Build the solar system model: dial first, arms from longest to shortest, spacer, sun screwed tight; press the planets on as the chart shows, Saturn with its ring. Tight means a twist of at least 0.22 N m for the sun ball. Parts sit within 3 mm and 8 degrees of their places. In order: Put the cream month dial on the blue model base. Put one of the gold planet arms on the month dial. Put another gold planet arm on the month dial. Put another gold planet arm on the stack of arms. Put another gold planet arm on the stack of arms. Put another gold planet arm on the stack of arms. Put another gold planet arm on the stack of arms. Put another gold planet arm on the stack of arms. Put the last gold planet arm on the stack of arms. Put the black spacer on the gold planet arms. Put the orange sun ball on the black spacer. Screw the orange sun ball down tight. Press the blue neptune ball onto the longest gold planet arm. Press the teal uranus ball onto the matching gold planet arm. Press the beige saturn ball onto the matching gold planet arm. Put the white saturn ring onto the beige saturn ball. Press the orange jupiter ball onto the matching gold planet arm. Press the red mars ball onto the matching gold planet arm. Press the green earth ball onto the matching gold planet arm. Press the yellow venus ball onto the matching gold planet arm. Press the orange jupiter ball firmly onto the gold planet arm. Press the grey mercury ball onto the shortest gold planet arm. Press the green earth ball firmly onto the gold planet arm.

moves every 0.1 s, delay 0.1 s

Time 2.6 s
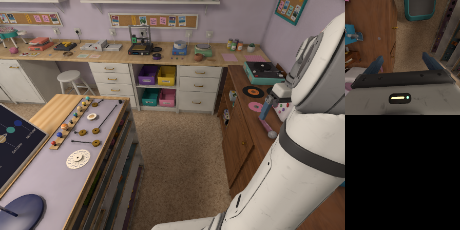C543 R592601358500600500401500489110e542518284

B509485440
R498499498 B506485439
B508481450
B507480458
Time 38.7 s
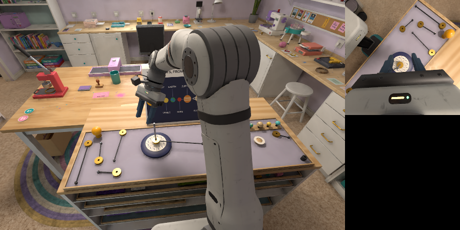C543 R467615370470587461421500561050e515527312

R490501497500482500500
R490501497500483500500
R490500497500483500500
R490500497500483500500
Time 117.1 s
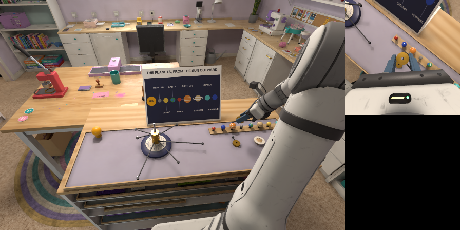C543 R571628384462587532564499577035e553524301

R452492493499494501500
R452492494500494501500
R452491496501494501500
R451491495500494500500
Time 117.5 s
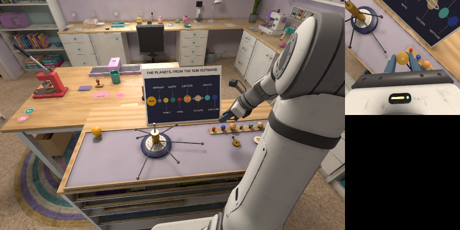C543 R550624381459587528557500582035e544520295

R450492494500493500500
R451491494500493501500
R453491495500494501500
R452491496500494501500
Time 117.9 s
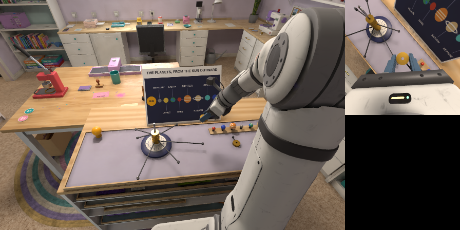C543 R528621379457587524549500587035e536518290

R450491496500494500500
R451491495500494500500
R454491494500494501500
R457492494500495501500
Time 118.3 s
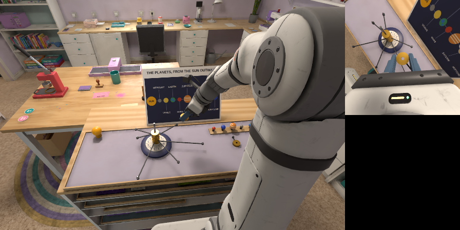C543 R507617377455587520541500591035e532517286

R459494494500496501500
R461496495500497501500
R464497496500498501500
R466500498
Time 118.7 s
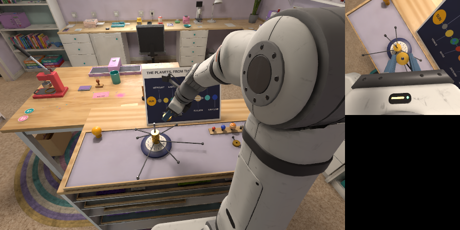C543 R489615375454587518535500594035e528517285

R468502498
R477505498
R487508498
R495509499
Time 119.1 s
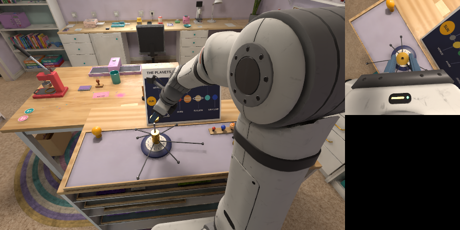C543 R477617374453587517535500594035e526517286

R499508500
R501506501
R502504500
hold
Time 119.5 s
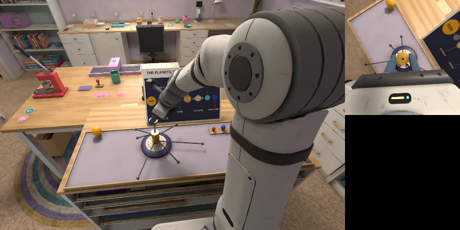C543 R477620374453587517535500594035e525518288

hold
hold
R500501500
R500503501
R500504501
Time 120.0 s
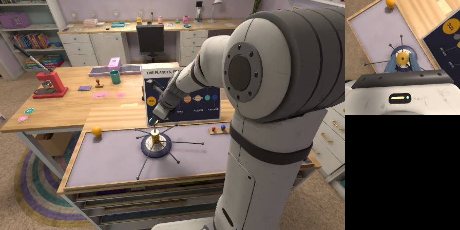C543 R477621374453587517535500594035e525518289

R500505501
R500507500
R500508500
R500507500
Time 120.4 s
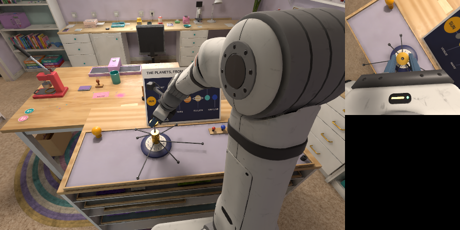C543 R477623374453587517535500594035e524518290

R500505500
R500504500
R499503500
hold
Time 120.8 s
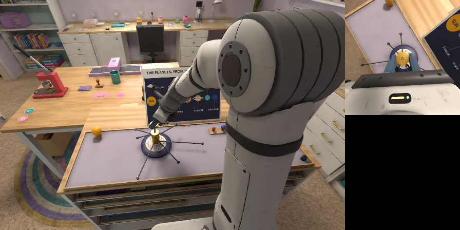C543 R477626374453587517535500594035e524519292

hold
hold
R500504501
R500509501
R500514501
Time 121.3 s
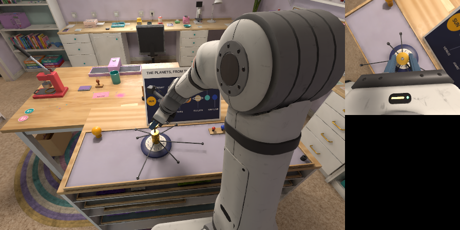C543 R477627374453587517535500594035e524519293

R499516501
R499515500
R500512500
R500508500
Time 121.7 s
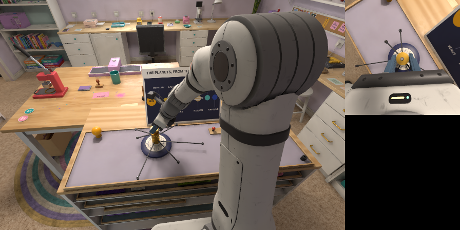C543 R477634374453587517535500594035e523520297

R500504500
R500502500
hold
hold
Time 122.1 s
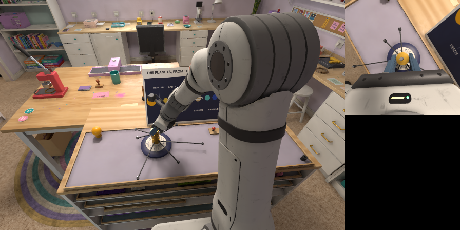C543 R477636374453587518535500594035e522521298

hold
R500500500500500500514
R500500500500500500512
hold
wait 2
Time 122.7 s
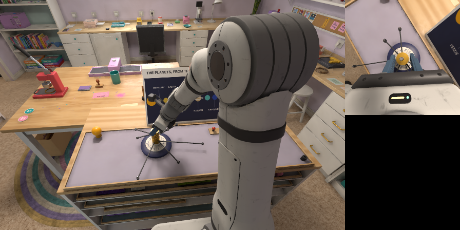C543 R477636374453587517535500594045e522521298

hold
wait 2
R502492500
R504484500
R505473498
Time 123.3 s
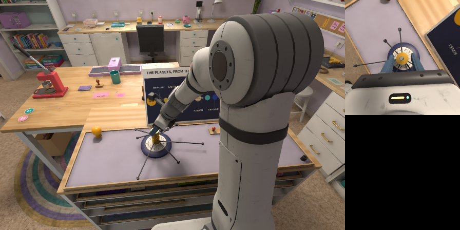C543 R477633374453587517535500594047e523520297

R507466497
R517468498500501499500
R528476500500503500500
R537492500500504500500
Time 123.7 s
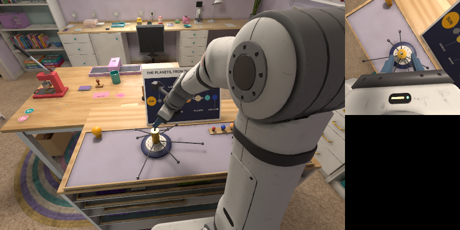C543 R483620373454587518536500593047e526518288

R543506499500505500500
R546513500500506500500
R547514502500506500500
R548514503500506499500
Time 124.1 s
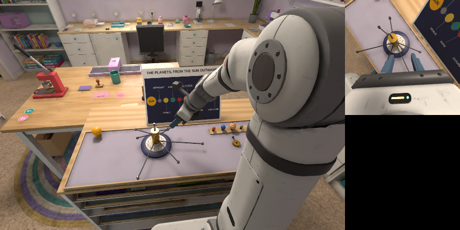C543 R502622373455586522544500590047e530517285

R548512504500506499500
R548511503500506499500
R548512502500506499500
R547514501500505499500
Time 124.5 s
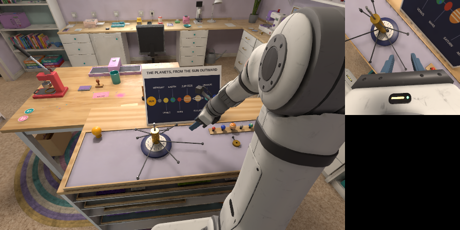C543 R523627374457586526551500586047e534518288

R546514501500505500500
R547514501499506500500
R547514501499506499500
R547513502500506499500
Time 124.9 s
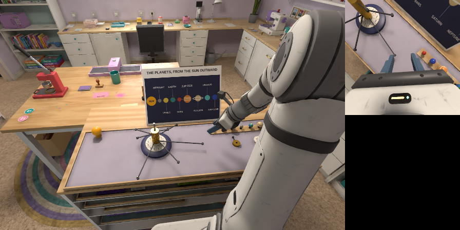C543 R543633375459586529558501581047e540519293

R546512502500506499500
R547512502500506499500
R546513502500506499500
R539517500500505500500
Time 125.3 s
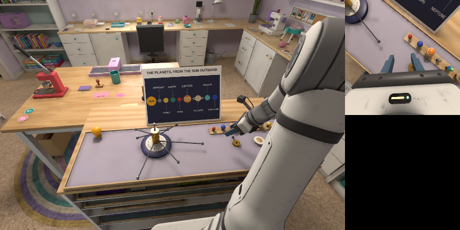C543 R564639375462587532565500576047e549522299

R529521499500504500500
R516521499
R505520500
R500515500
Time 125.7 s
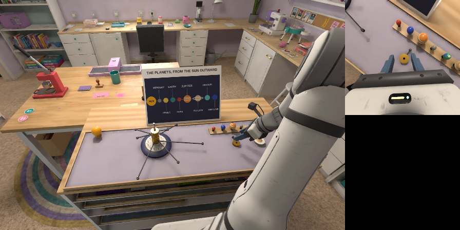C543 R574647375463587534569500573047e558527304

R500511501
hold
R500501500
hold
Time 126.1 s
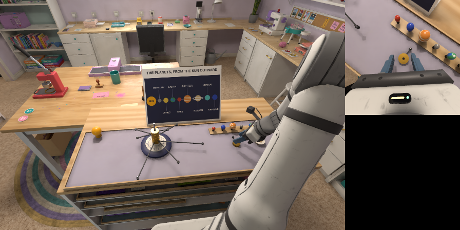C543 R575651375464587534569500573047e560529307

hold
R500504501
R499509501
R500513501
R501514500
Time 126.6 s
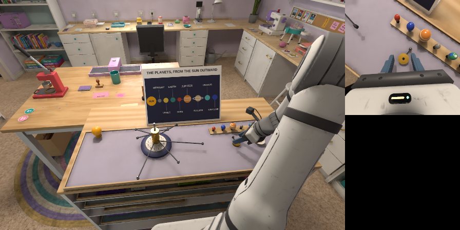C543 R574653375464587534569500573047e561530309

R501513500
R501510500
R500506500
R500504500
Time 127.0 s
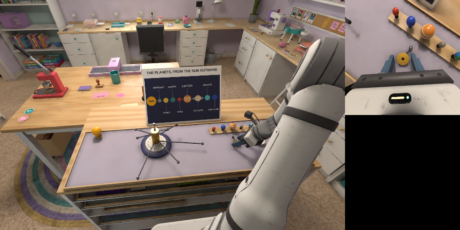C543 R575659376464587534569500573047e564532312

hold
hold
R500500499500500500460
R500500499500500500460
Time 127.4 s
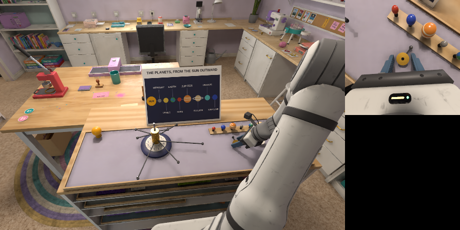C543 R575660376464587534569500573047e564533313

R500500500500500500460
R500500500500500500463
hold
hold
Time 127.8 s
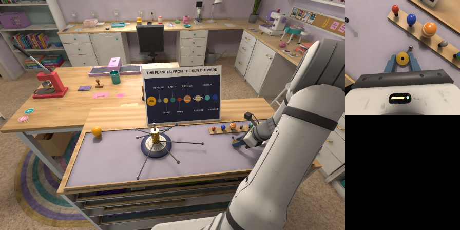C543 R575660375464587534569500573035e564533313

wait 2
R500495500
R501489500
R501482500
R500477499
R500473500
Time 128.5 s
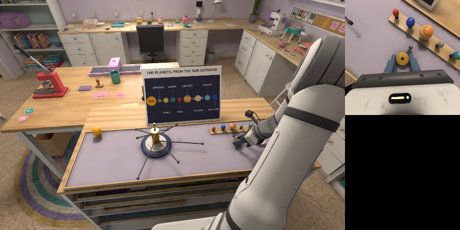C543 R575656375464587534569500573035e562531310

R500472500
R498472500500498500500
R494472500500496500500
R486475499500491500500
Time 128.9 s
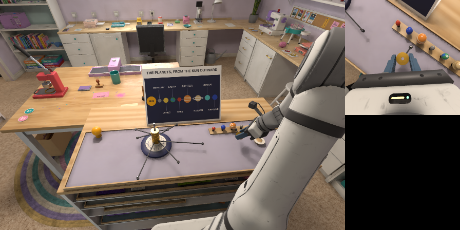C543 R575644375464587534568500573035e557526303

R478479498500486500500
R475486498500483500500
R474491498500482500500
R473493499500483501500
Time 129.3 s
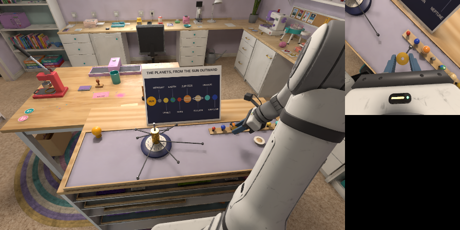C543 R566635375458587526553500585035e552523300

R473493500500483501500
R473493500500483500500
R474493499500483500500
R474493499500483501500
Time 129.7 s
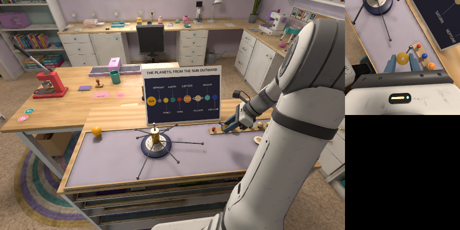C543 R555632375453587515529500596035e548523301

R474493500500483501500
R474493499500483500500
R475493498500483500500
R475492498500483500500
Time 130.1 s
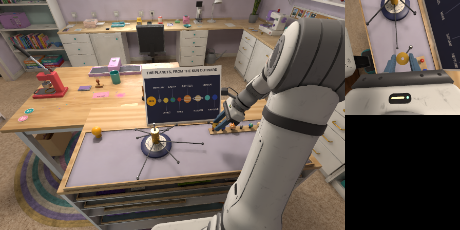C543 R543629374451587502503500600035e544523303

R476492499500483500500
R475492499500483501500
R475492500500483501500
R476492499500483500500
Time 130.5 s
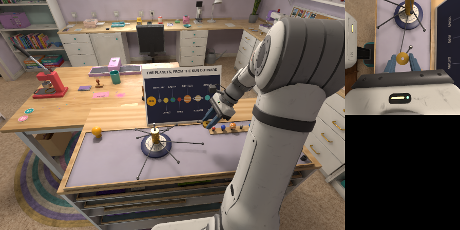C543 R532626374452587489477500597035e541523305

R477492499500483500500
R477491499500483500500
R476490499499483500500
R475491499499483501500
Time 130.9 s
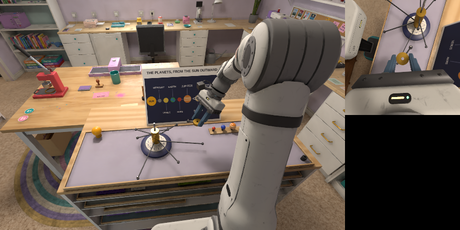C543 R522622374457587477453500588035e536524307

R474493500500484501500
R475494500500484500500
R475493499500483500500
R474493499500483500500
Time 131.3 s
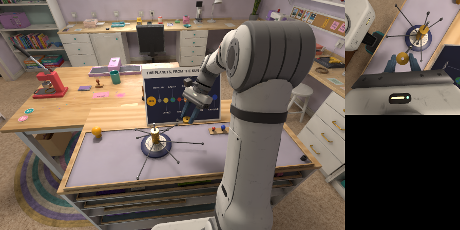C543 R511619373464587466432500573035e531525310

R473494499500483500500
R469495500500484501500
R466494500500485501500
R465495499500489500500
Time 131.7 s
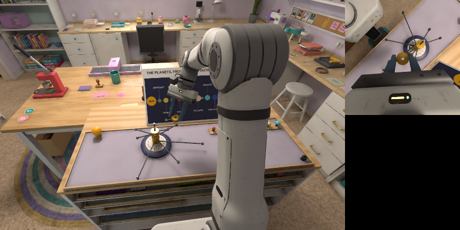C543 R498616373474587458416500554035e525527314

R466496498500493500500
R468498498
R471501499
R479506500
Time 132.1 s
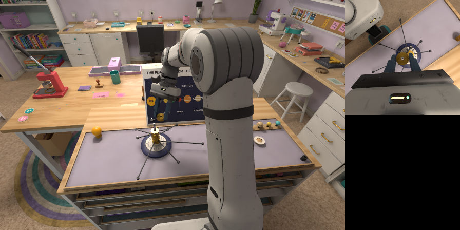C543 R483615373479587455410500543035e518529316

R488509500
R496509499
R500507498
R500505499
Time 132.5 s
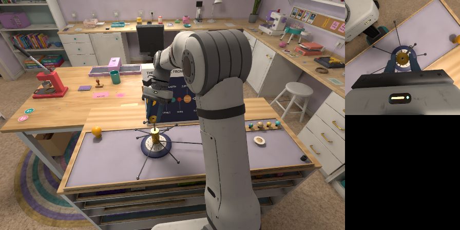C543 R477618372479587455410500543035e515530317

R500504500
hold
hold
hold
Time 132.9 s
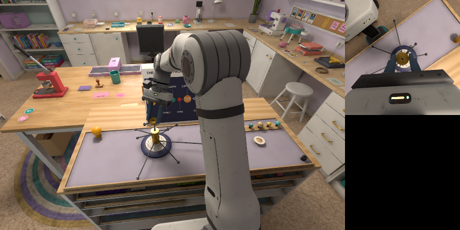C543 R477620372479587455410500543035e515530318

R500500499
R500502499
R500504499
R500506500
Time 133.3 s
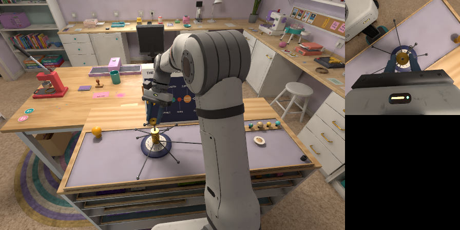C543 R477621372479587455410500543035e515530318

R500507500
R500508500
R500507499
R500506499
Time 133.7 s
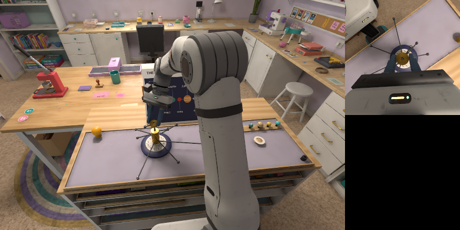C543 R477624372479587455410500543035e515531319

R500504499
R500503499
hold
hold
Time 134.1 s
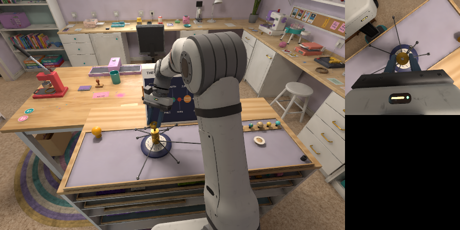C543 R477626372479587455410500543035e514532319

hold
R500504499
R500508499
R500510499
R500511499
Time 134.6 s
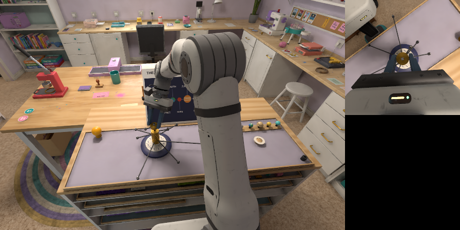C543 R477628372479587455410500543035e514532320

R500510499
R500508499
R499505500
R499503500
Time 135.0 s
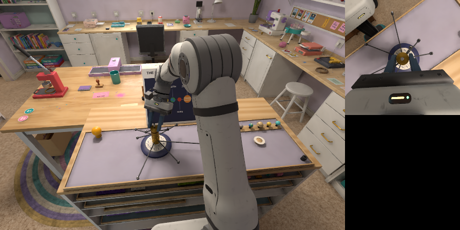C543 R477632372479587455410500543035e514533322

hold
hold
hold
R499500499500500500514
R499500499500500500509
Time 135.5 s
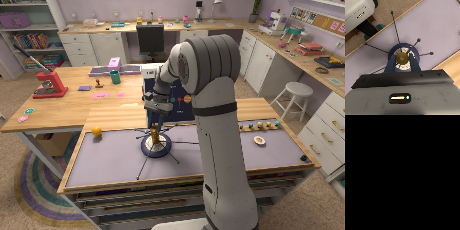C543 R477633372479587455410500543035e513534322

hold
hold
R501500500
hold
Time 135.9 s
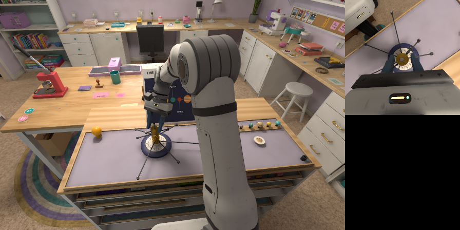C543 R477633372479587455410500543044e513534322

hold
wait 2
R500491502500500500497
R501481504500500500491
R504472506
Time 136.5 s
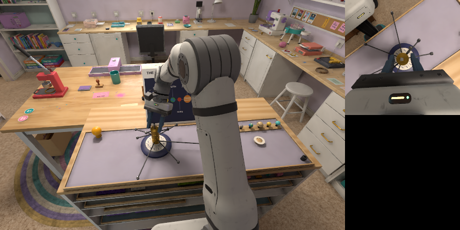C543 R477632372479587455410500543043e514533322

R509469506500500500497
R521475503500502500500
R535485498500504500500
R544495495500505500500
